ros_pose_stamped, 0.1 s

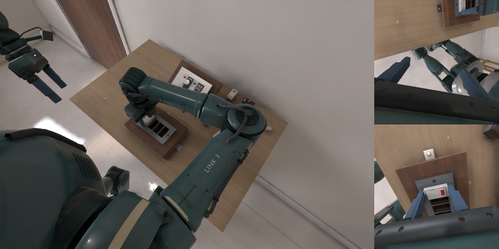R 368 -19 62, 0 1 -100, 97 -26 0, 49. L 290 230 189, -15 -48 -87, -57 -68 47, 110. Base. Camera 139 -267 647, 41 16 -90, 40 -92 2
right_pose: {position: {x: 0.3682, y: -0.0194, z: 0.0622}, orientation: {x: -0.793, y: -0.609, z: -0.003, w: 0.002}}
right_gripper: {position: 0.0488}
left_pose: {position: {x: 0.2900, y: 0.2296, z: 0.1886}, orientation: {x: 0.915, y: -0.310, z: 0.008, w: 0.258}}
left_gripper: {position: 0.1100}
base: {forward: 0.0000, left: 0.0000, turn_left: 0.000}

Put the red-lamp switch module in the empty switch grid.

right_pose: {position: {x: 0.3676, y: -0.0202, z: 0.0662}, orientation: {x: -0.794, y: -0.608, z: -0.001, w: 0.002}}
right_gripper: {position: 0.0388}
left_pose: {position: {x: 0.2899, y: 0.2293, z: 0.1889}, orientation: {x: 0.915, y: -0.310, z: 0.008, w: 0.257}}
base: {forward: -0.0001, left: 0.0000, turn_left: 0.000}
